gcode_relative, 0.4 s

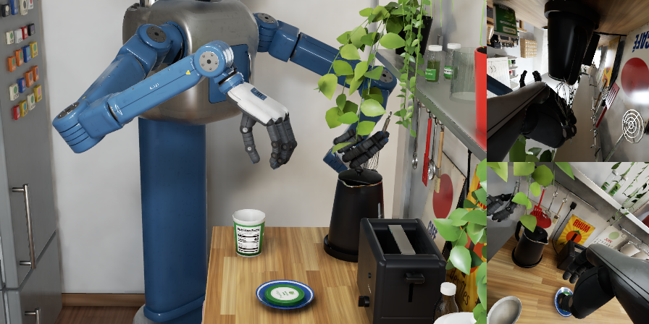R 729 -400 311, -2 4 -100, 89 46 0, 36, tips 21 39 176, 30 95 178, 6 98 178, -17 98 173, -40 101 155. L 759 54 276, 74 9 67, -21 97 11, 0, tips 23 -55 176, 33 -74 177, 9 -80 178, -15 -61 79, -31 -59 73. Camera 1887 -1636 850, -67 67 -31, 70 71 1

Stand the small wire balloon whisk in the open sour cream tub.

T1 G91 G1 X-21.5 Y20.8 Z11.5 A1.8 B2.8 C4.0 S40.4
T1 M100 (thumb) 0.4 -5.8 1.3
T1 M100 (index) 0.0 3.3 0.0
T2 G91 G1 X-55.5 Y-50.2 Z-45.9 A1.1 B0.6 C-5.0 S0.0
